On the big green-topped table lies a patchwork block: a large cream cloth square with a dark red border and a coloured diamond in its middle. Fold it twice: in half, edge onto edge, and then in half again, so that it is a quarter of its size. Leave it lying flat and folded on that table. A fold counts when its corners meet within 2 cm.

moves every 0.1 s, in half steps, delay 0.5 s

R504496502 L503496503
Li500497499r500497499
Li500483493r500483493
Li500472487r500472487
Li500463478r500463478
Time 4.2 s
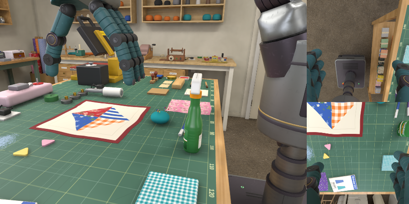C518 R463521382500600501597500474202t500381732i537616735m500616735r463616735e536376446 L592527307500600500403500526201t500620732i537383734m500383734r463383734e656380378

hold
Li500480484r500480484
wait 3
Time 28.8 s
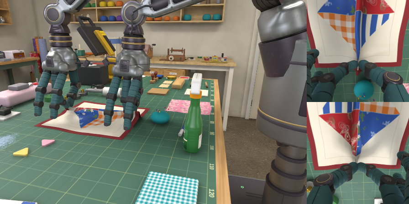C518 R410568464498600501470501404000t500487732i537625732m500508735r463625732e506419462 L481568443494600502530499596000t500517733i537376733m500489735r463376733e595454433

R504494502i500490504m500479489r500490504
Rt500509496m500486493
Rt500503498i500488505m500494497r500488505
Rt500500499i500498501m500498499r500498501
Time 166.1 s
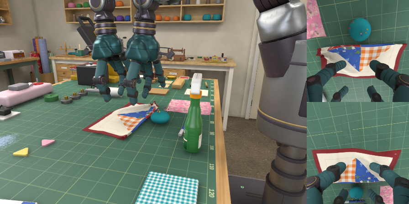C518 R461558462508600496539500592070t500449732i537664706m500547735r463664707e527388443 L489558451492600503461499408069t500550732i537336707m500453734r463336707e600447412

hold
R507506499 L506506500500498503500
R510520497 L507520499
R513538494499498498500 L507536499
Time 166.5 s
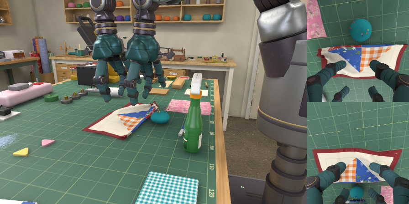C518 R461558463508600496539501592070t500449732i537664706m500547735r463664707e527388443 L489558451492600503461500408069t500550732i537336707m500453734r463336707e600448413

R515546493 L505544496501500502500
R510546497499500498500 L505546496
R506540500 L506542498
R504532502 L504532502500500503500
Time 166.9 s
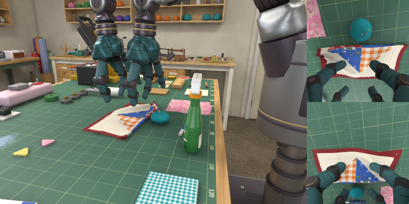C518 R462561462508600496539501592070t500449732i537664706m500547735r463664707e526389443 L489561451491600503462499408069t500550732i537336707m500453734r463336707e600448412

R504524502 L504524502
R504514502 L506516500
R503508500 L504508502
L504500502
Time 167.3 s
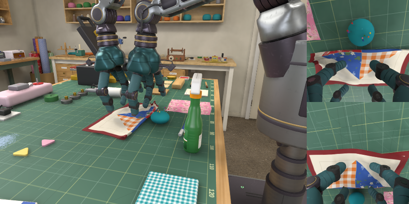C518 R464571461510599495538500592070t500449732i537664706m500547735r463664707e521396442 L490571450491600503462500408069t500550732i537336707m500453734r463336707e600453412

R503502500
hold
Rm500501501 Lm500499501
Rt500503500m500498501 Lt500498500m500502500
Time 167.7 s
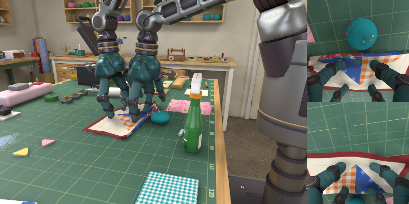C518 R464576461510599495538501592070t500449732i537664706m500547734r463664707e520399442 L490575451490599503462499408069t500550732i537336707m500453734r463336707e600455412

Rt500505500m500496501 Lt500495500m500504500
hold
Rt500505500m500495500 Lt500495500m500504500
Rt500506500m500495500 Lt500495500m500504500
Rm500495500 Lt500495500m500504500
Rt500505500m500495500 Lt500495500m500504500
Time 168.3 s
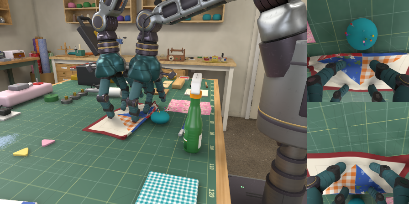C518 R464576461510599496538500592067t500451732i537664706m500547734r463664707e520399442 L490575451490599504462500408066t500549732i537336707m500454734r463336707e600456412

Rt500505500m500495500 Lt500495500m500504500
Rt500505500m500495500 Lt500495500
Rt500505500 Lt500496500m500504500
Rt500505500m500496500 Lt500496500
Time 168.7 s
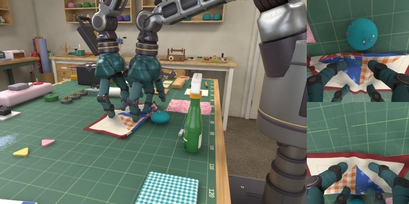C518 R464576461510599496538500592058t500456732i537664706m500543734r463664707e520399442 L490575451490599504462500408057t500543732i537336707m500457734r463336707e600456412

Rt500505500m500496500 Lt500496500m500504500
Rt500505500m500496500 Lt500496500m500503501
Rt500505500m500496501 Lt500496500m500503501
Rt500505500m500496501 Lt500496500m500504500
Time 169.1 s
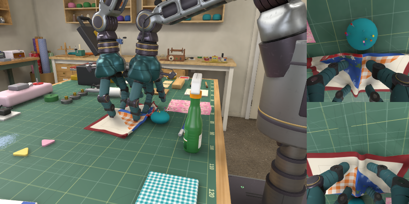C518 R464576461510599495538501592049t500461732i537664706m500538734r463664707e520399442 L490576451490599504462499408048t500538732i537336707m500461734r463336707e600456412

Rt500505500m500496500 Lt500496500m500504500
Rt500505500m500495500 Lt500496500m500505500
Rt500505500m500495500 Lt500496500
Rt500505500 Lt500496500m500504500
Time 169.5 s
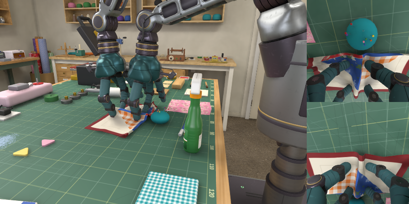C518 R464576461509599495538501592040t500466732i537664706m500534734r463664707e520399442 L490575451490599503462499408040t500534732i537336707m500465734r463336707e600456412

Rt500505500m500496500 Lt500496500m500504500
Rt500504500m500496500 Lt500496500m500504500
Rt500504500 Lt500496500m500504500
Rt500504500m500496500 Lt500496500m500504500
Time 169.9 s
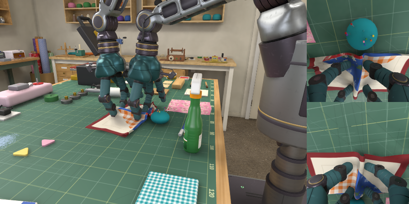C518 R464576461509599495538501592030t500471732i537664706m500529734r463664707e520399442 L490575451490599503462499408031t500529732i537336707m500469734r463336707e600456412

Rt500504501m500497501 Lt500496501
Rt500504501m500497501 Lt500496501m500503501
Rt500504500m500496500 Lt500496500m500503500
Rt500505500m500495500 L503500503t500494500m500504501
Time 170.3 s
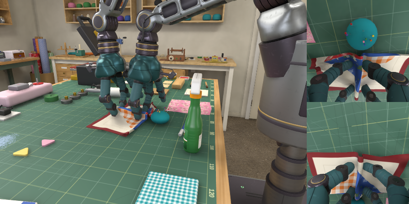C518 R464576461509599495538501592020t500476731i537664706m500525734r463664707e520399442 L490576450490599503462499408023t500525731i537336707m500474734r463336707e600456412

Rt500505500m500495500 Lt500494500m500505500
Rt500505500m500496500 Lt500495500
Rt500505500m500496500 Lt500495500m500505500
Rt500505500m500496500 Lt500495500m500505500
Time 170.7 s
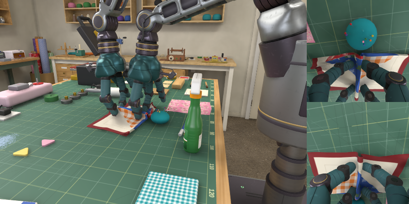C518 R464575461509599495538501592013t500480732i537664706m500521734r463664707e520399442 L490575450490599503462499408015t500521732i537336707m500477734r463336707e600455412

Rt500504500m500496500 Lt500495500m500505500
Rt500499500m500495500 Lt500495500m500505500
Rt500505498i500499501m500493497r500499500 Lt500498499m500502499
Rt500514494i500494505m500480491r500495504 Lt500490496i500502502m500515494r500503503
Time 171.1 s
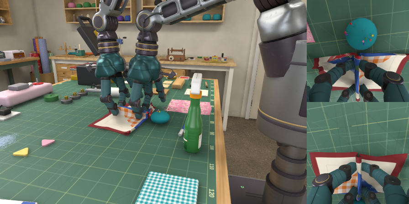C518 R464576461509599495538501592002t500485732i537664706m500516734r463664707e520399442 L489575450490599503462499408005t500515732i537336707m500482734r463336707e599456412

Rt500522490i500490508m500469485r500491508 Lt500481491i500507506m500528487r500508507
Rt500524489i500490508m500466483r500490508 Lt500475488i500512510m500537482r500510508
Ri500490508r500490508 Li500511509r500510508
Ri500490507r500487510 Li500510508m500536482r500510508
Ri500489507r500494504 Li500510507r500510507
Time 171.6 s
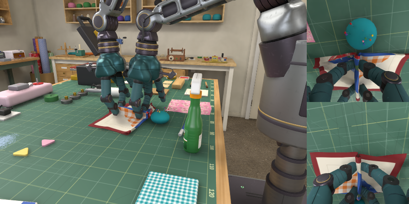C518 R464575461509599495538501592001t500486732i537664707m500515735r463663708e520399442 L490575450490599503462499408001t500513733i537336707m500483735r463336707e599455412

Ri500489507 Li500509506r500511507
Ri500489507r500499501 L505500503r500509506
R504494502i500489506r500495503 L505492503i500507504r500511507
R504482502i500489506 L505480503i500507504r500511506
